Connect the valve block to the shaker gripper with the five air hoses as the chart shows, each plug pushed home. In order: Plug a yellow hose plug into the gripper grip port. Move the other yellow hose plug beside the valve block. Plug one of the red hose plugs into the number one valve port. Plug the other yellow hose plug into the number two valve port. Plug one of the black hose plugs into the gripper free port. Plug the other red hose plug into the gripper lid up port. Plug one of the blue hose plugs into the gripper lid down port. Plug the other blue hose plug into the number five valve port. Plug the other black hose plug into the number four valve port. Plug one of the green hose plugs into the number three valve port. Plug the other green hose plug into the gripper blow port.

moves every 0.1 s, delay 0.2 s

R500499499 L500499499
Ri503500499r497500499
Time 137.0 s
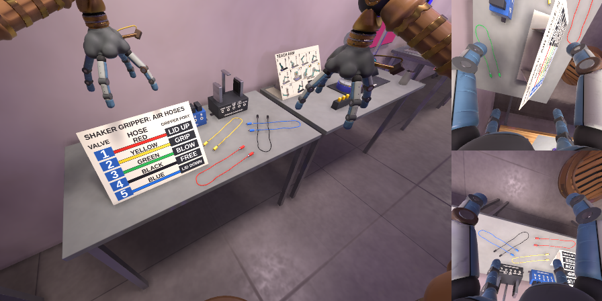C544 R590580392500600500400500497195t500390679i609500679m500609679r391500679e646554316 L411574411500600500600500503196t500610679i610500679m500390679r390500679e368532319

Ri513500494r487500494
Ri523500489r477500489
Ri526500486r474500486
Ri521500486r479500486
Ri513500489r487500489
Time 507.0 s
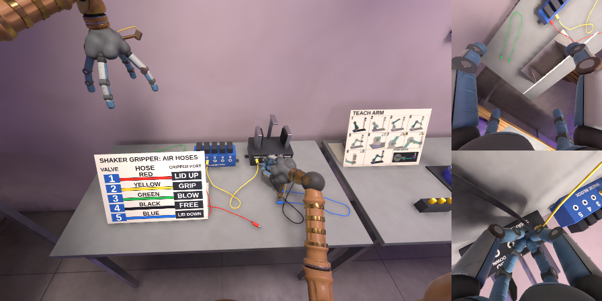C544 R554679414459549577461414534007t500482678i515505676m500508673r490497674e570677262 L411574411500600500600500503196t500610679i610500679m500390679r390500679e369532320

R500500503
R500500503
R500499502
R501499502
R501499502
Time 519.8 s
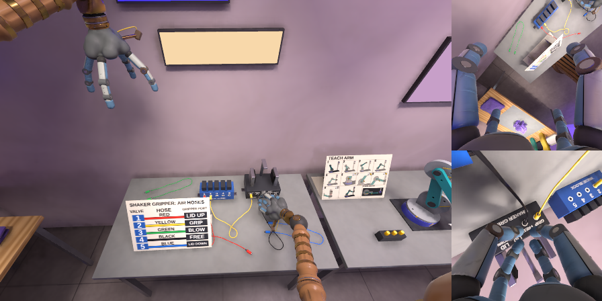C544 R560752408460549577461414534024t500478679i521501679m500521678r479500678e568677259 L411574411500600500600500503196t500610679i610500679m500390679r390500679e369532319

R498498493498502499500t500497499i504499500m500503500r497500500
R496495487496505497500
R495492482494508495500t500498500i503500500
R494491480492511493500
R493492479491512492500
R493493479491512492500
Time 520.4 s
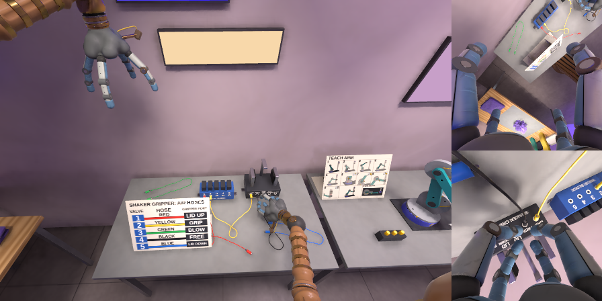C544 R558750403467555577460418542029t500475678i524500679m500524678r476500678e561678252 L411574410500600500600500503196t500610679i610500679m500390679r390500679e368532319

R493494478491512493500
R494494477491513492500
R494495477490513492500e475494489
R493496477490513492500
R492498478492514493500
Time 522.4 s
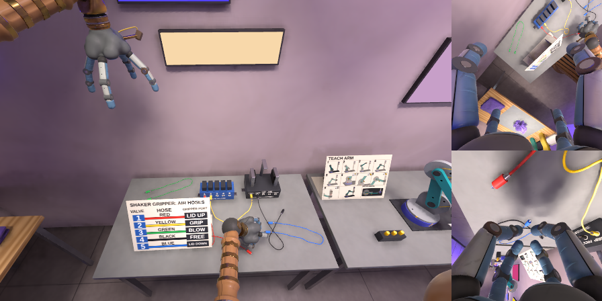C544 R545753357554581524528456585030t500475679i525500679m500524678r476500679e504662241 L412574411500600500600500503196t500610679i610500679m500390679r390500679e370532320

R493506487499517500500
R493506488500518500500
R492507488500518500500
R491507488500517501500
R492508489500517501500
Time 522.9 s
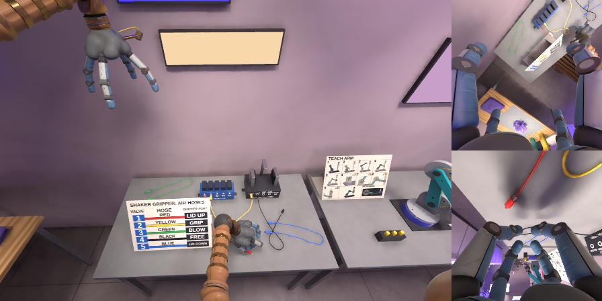C544 R541757349560580503554457572030t500475679i525500679m500524678r476500679e498658251 L412574411500600500600500503196t500610679i610500679m500390679r390500679e370532320

R492509491500517501500
R492509492500517501500
R493508492500517501500
R494507494500515501500
R496505496500511501500
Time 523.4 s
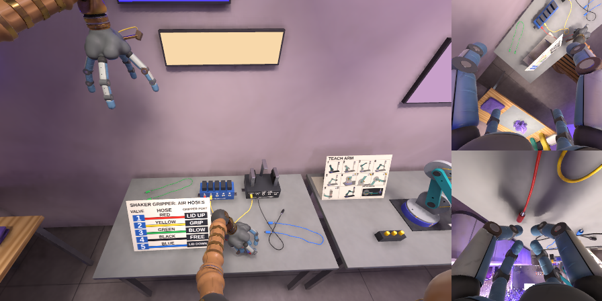C544 R536762343557580483575457550030t500475679i525500679m500524678r476500679e495654263 L412574411500600500600500503196t500610679i610500679m500390679r390500679e370532319

R498503497500506501500
hold
hold
hold
hold
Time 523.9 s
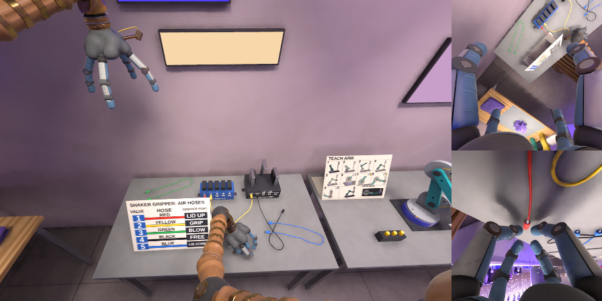C544 R533765341553581473583458537030t500475679i525500679m500524678r476500679e495652270 L412574410500600500600500503196t500610679i610500679m500390679r390500679e369532319

hold
R502500500
hold
hold
hold
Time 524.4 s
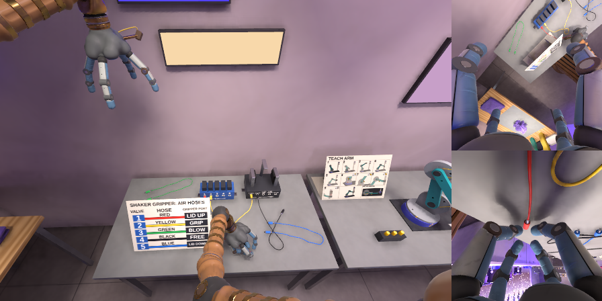C544 R533765341552581473583458537030t500475679i525500679m500524678r476500679e495652271 L412574411500600500600500503196t500610679i610500679m500390679r390500679e370532319

hold
R501498499 L502500498
Re498502503 L502503498e503506503
Re496505501 L502506499e503510503
Re496507500 L501508499e503512503
Re495508499 L501510498e503513503
Re494510499 L502513498e503516503
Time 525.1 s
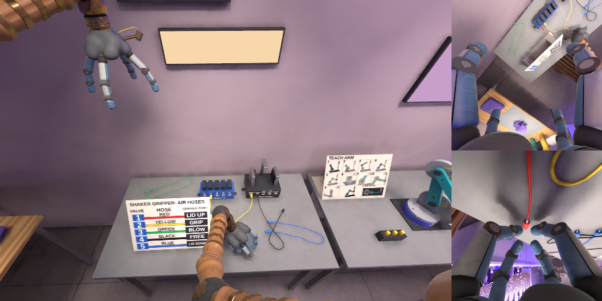C544 R533763341552581473583458537030t500475679i525500679m500524678r476500679e494651270 L412574411500600500600500503196t500610679i610500679m500390679r390500679e370532319

Re494512498 L502515498e503518503
Re494513498 L502516498e503520503
Re493514498 L502517498e503521503
Re493515498 L502519499e503522503
Re493515498 L501520499e503522503
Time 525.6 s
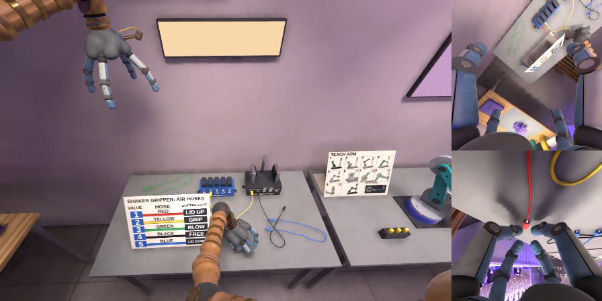C544 R533754341552581474583459537030t500475679i525500679m500524678r476500679e490649267 L412574411500600500600500503196t500610679i610500679m500390679r390500679e370532319

Re493515499 L501520498e502523503
Re494515499 L502519498e502523503
Re494514500 L502519498e502522503
Re494514500 L502519498e502522503
Re494515500 L502518498e502522503
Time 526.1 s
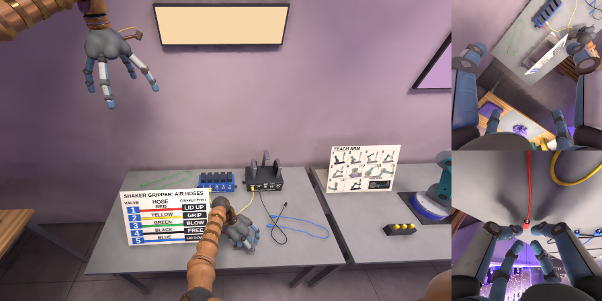C544 R533743341552581474583459537030t500475679i525500679m500524678r476500679e485646263 L412574411500600500600500503196t500610679i610500679m500390679r390500679e370532319

Re495514501 L502517499e503520503
Re496512501 L502515499e503518503
Re496510502 L502513498e502516503
Re497509503 L501511498e502515502
R501500499e498507503 L501509498e502512503
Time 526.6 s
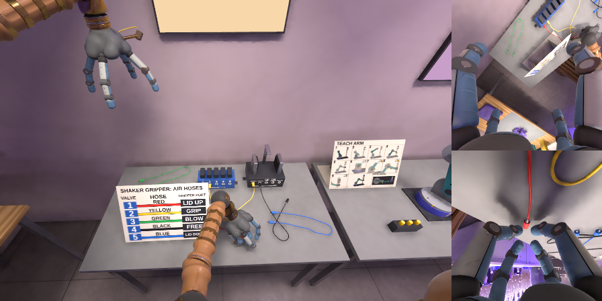C544 R533732341552581474583459537030t500475679i525500679m500524678r476500679e482643261 L412574411500600500600500503196t500610679i610500679m500390679r390500679e370532320

Re499505503 L502507498e502509503
L502504498
hold
hold
hold
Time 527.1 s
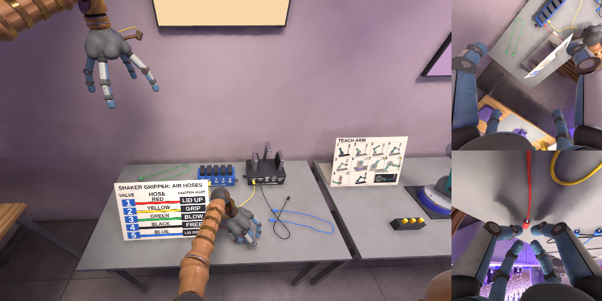C544 R533727341552581473583458537030t500475679i525500679m500524678r476500679e481642260 L412575411500600500600500503196t500610679i610500679m500390679r390500679e370532320

R501503498500501500500
R501505498500502500500
R501505499499503500500
R502505500500503500500
R502505499500503500500
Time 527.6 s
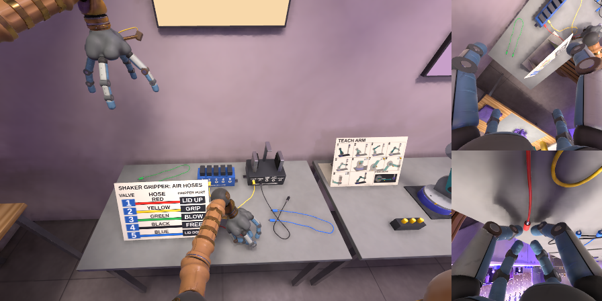C544 R533729341552581472584458535030t500475679i525500679m500524678r476500679e481642261 L412575411500600500600500503196t500610679i610500679m500390679r390500679e370532320

R502504498
R502502499500501500500
hold
hold
hold
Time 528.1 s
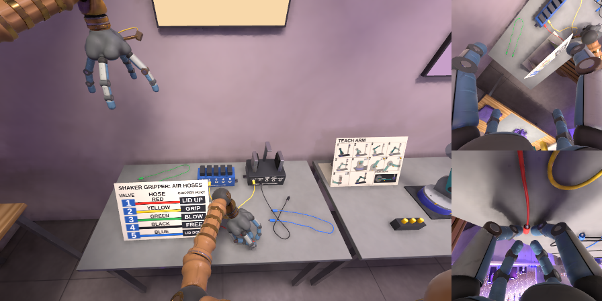C544 R534731341551580469585458532030t500475679i525500679m500524678r476500679e482642264 L412575411500600500600500503196t500610679i610500679m500390679r390500679e369532319

R501500499
R501501499
R501502499
R501502499
R501502498
R501502498
hold
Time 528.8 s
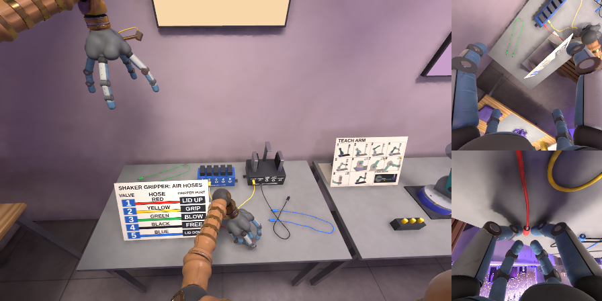C544 R534732341551580469585458532029t500475679i525500679m500524678r476500679e482642264 L412575411500600500600500503196t500610679i610500679m500390679r390500679e369532320

R501502499
R501502499
R501499499t500497501
hold
hold
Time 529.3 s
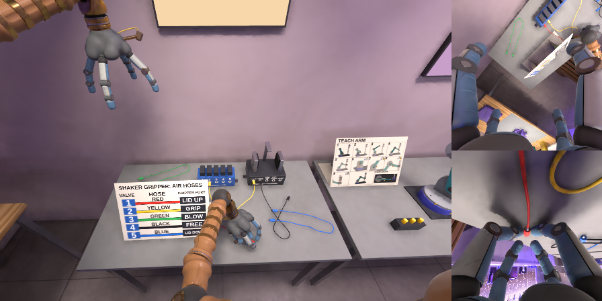C544 R534732341551580469585458532027t500477678i525501678m500524678r476500679e482642264 L412575411500600500600500503196t500610679i610500679m500390679r390500679e370532320

Rt500497501
Rt500497502
hold
R501501499t500501501i498500500m500498500r503500500
R501504499t500504500i496500500m500496500r504500500
R501506499t500504500r504500500
R502506499t500500501i496499500m500496500r505500500
R503506499t500499501i498498499m500497499r503500499
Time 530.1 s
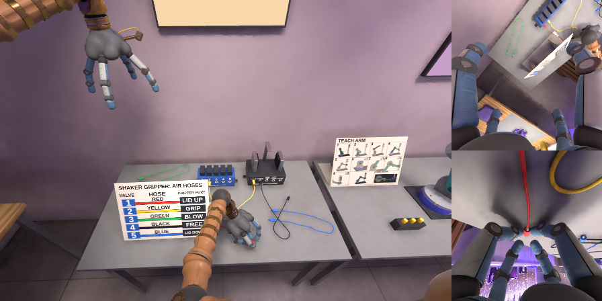C544 R533733341551580469585458532024t500480678i523501678m500523678r478500679e482643264 L412575411500600500600500503196t500610679i610500679m500390679r390500679e370532320

Rt500503498i491496495m500490494r510500494
Rt500507496i484495491m500484490r516500490
Rt500508496i483495490m500485491r515500491
Rt500507496i484495491
hold
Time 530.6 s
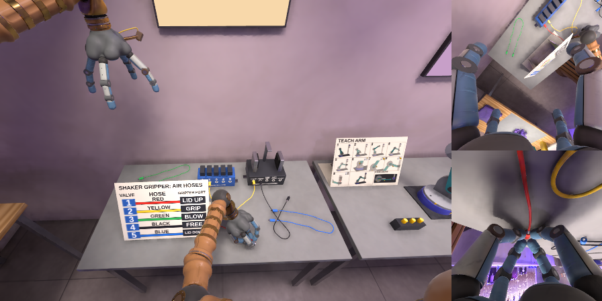C544 R533734341551580470585458532007t500485675i518505677m501512673r489500674e483643265 L412575411500600500600500503196t500610679i610500679m500390679r390500679e370533320

hold
Rt500503499i489494494m498497499r503501498
Rt500499501i494494498m498503502r498501502
Rt500498502i497494499m498505503r495501503
hold
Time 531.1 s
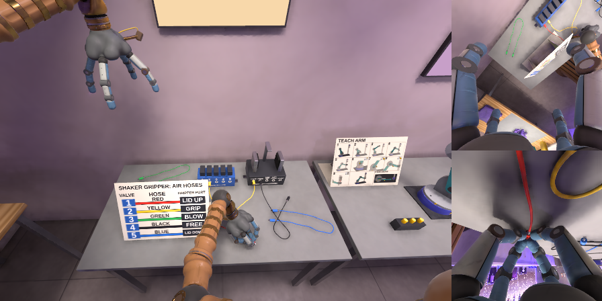C544 R533734341551580470585458532004t500486675i518506676m501510673r490499673e483643265 L412575411500600500600500503196t500610679i610500679m500390679r390500679e370532320

hold
R503494499
R503486499500498500500
R501486501500491500500t500502499i494496498m500499500r502500500
R498490503500484499500t500504498i493497497m500497499r503500499
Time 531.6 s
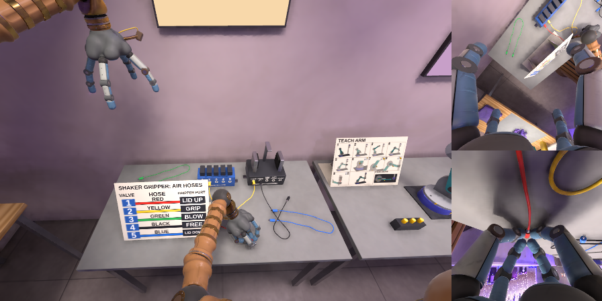C544 R534731341551581470585458533013t500482678i519503677m500514675r486500676e482642263 L412575411500600500600500503196t500610679i610500679m500390679r390500679e370532319

R498494505500481499500i493497497
R499496508500481499500i493497497r502500499
R499496509500482499500t500506497i491497495m500496498r504500497
R500496510501482500500t500504498i493497497m500499500r502501499
R500495511501481500500t500505498i492496496m500497499r503501499
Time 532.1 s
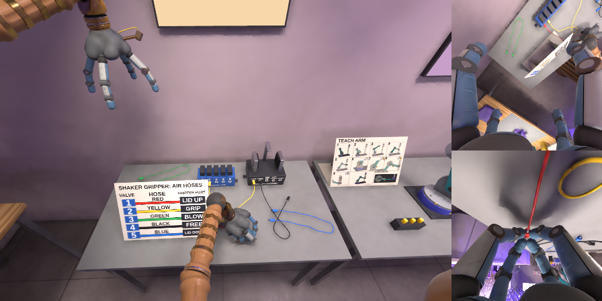C544 R533728345559580487570458557010t500483678i518503677m500512675r488499675e483645254 L412575411500600500600500503196t500610679i610500679m500390679r390500679e370532320

R499495511500481500500t500504498i494496497m499500500r501501500
R498494512500481499500i493496497m500498499r502501499
R497495513501481499500t500506497i491496495m499497498r503501498
R497496514501482500500t500507496i489496494m499494497r505501497
R498496516500482500500t500506497i491496495m499497498r503501498
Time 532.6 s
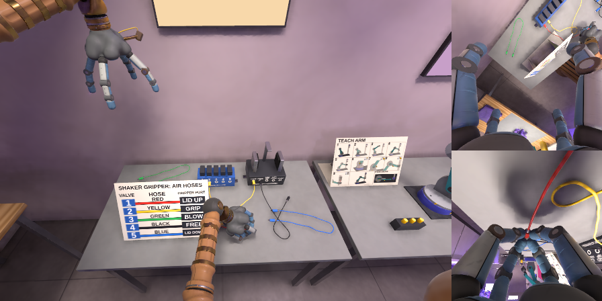C544 R532725353560579509545457578009t500483678i517504677m501512675r489499675e488650244 L412575411500600500600500503196t500610679i610500679m500390679r390500679e370532320

R498495517500481500500t500504498i494496497m499499500r501501500
R499495516501481500500t500505497i492496496m499498499r503501499e511508493
R499495516501481500500t500507496i490496494m499495497r505501497
R500494517501482500500t500506497i492496496m500497498r503501498
R500494517502482503500t500504498i494495497m500499499r501501499
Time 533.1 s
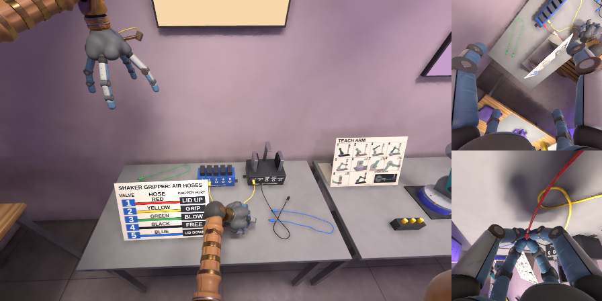C544 R530723363553579530514457589008t500484677i516504677m500511674r490499675e494655238 L412575411500600500600500503196t500610679i610500679m500390679r390500679e370533320

R500493518503483505500t500503498i495495498m499501500r499502500
R500492519505484507500t500505497i493496496m499498499r502501499
R502492520506484509500t500506497i491496495m499496498r504501498
R503492521506484510500t500506497i491498495m500493496r507501496
R504492521505484510500t500506497i491500495m500491495r509501495
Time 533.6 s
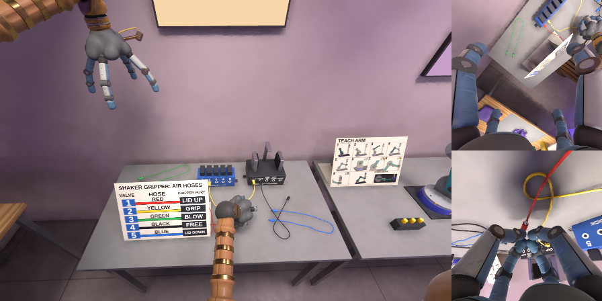C544 R528719376532580551487451586006t500486676i512500674m500512674r489499674e505663235 L412575411500600500600500503196t500610679i610500679m500390679r390500679e369533320

R500502493499504498500t500495503i507500504m500506504r494501504
R499505483t500500501i501500501m500500501r500500501
R496500491499505497500t500506497i493500496m500492496r508500496
Rt500510494i487500492m500486492r513500492
Ri488500494
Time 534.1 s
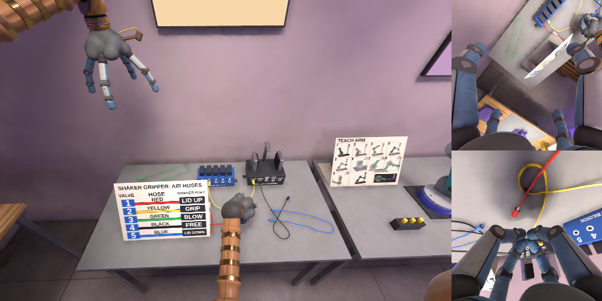C544 R528718377529580553485450585006t500487676i512500675m500512676r489500676e506663235 L411575411500600500600500503196t500610679i610500679m500390679r390500679e369533320

Rt500494503i507501505m500507504r492500504
hold
R501501498500501500500t500491502i511501503m500511503r488500503
R502503498499503499500t500492501i510500501m500510501r490500501
R503506498498506499500
